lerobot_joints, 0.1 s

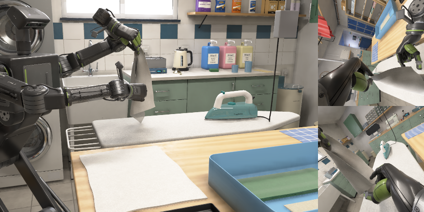R joints 81 9 -78 61 141 -45 11, 509 180 179, -62 72 -31, 76 66 0, 24, tips 15 20 125, 15 74 125, 6 44 75, -10 40 66, -21 39 59. L joints 120 43 -78 107 65 -104 30, 492 232 351, 25 51 -82, -96 24 -15, 0, tips 8 -45 121, 17 -50 123, 7 -45 63, -10 -43 56, -22 -42 51. Torso joints 378. Camera 1248 -1046 462, -44 87 -24, 89 45 1
{"right_j1.pos": 80.5, "right_j2.pos": 8.8, "right_j3.pos": -77.8, "right_j4.pos": 61.4, "right_j5.pos": 140.8, "right_j6.pos": -45.3, "right_j7.pos": 10.6, "right_grip.pos": 25, "right_thumb_x.pos": 15.2, "right_thumb_y.pos": 19.8, "right_thumb_z.pos": 124.7, "right_index_x.pos": 15.1, "right_index_y.pos": 73.8, "right_index_z.pos": 125.3, "right_middle_x.pos": 6.5, "right_middle_y.pos": 43.6, "right_middle_z.pos": 74.6, "right_ring_x.pos": -9.8, "right_ring_y.pos": 40.1, "right_ring_z.pos": 66.2, "right_little_x.pos": -21.4, "right_little_y.pos": 39.3, "right_little_z.pos": 59.3, "left_j1.pos": 120.4, "left_j2.pos": 42.6, "left_j3.pos": -78.0, "left_j4.pos": 107.3, "left_j5.pos": 65.0, "left_j6.pos": -104.4, "left_j7.pos": 30.3, "left_grip.pos": 0, "left_thumb_x.pos": 8.3, "left_thumb_y.pos": -45.2, "left_thumb_z.pos": 120.7, "left_index_x.pos": 17.4, "left_index_y.pos": -50.2, "left_index_z.pos": 123.4, "left_middle_x.pos": 6.6, "left_middle_y.pos": -45.1, "left_middle_z.pos": 62.6, "left_ring_x.pos": -9.9, "left_ring_y.pos": -42.8, "left_ring_z.pos": 56.1, "left_little_x.pos": -22.1, "left_little_y.pos": -42.1, "left_little_z.pos": 50.8, "t1.pos": 378.4}

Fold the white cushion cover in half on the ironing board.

{"right_j1.pos": 80.3, "right_j2.pos": 8.7, "right_j3.pos": -78.2, "right_j4.pos": 62.6, "right_j5.pos": 140.3, "right_j6.pos": -44.0, "right_j7.pos": 11.2, "right_grip.pos": 25, "right_thumb_x.pos": 15.3, "right_thumb_y.pos": 19.6, "right_thumb_z.pos": 124.7, "right_index_x.pos": 15.7, "right_index_y.pos": 73.8, "right_index_z.pos": 125.1, "right_middle_x.pos": 6.5, "right_middle_y.pos": 43.6, "right_middle_z.pos": 74.7, "right_ring_x.pos": -9.8, "right_ring_y.pos": 40.1, "right_ring_z.pos": 66.2, "right_little_x.pos": -20.9, "right_little_y.pos": 39.2, "right_little_z.pos": 58.8, "left_j1.pos": 120.4, "left_j2.pos": 42.6, "left_j3.pos": -78.0, "left_j4.pos": 107.2, "left_j5.pos": 65.0, "left_j6.pos": -104.5, "left_j7.pos": 30.2, "left_grip.pos": 0, "left_thumb_x.pos": 17.1, "left_thumb_y.pos": -56.2, "left_thumb_z.pos": 116.7, "left_index_x.pos": 19.0, "left_index_y.pos": -37.2, "left_index_z.pos": 117.3, "left_middle_x.pos": 6.6, "left_middle_y.pos": -45.1, "left_middle_z.pos": 62.6, "left_ring_x.pos": -10.0, "left_ring_y.pos": -43.0, "left_ring_z.pos": 56.0, "left_little_x.pos": -21.6, "left_little_y.pos": -41.5, "left_little_z.pos": 51.4, "t1.pos": 378.4}
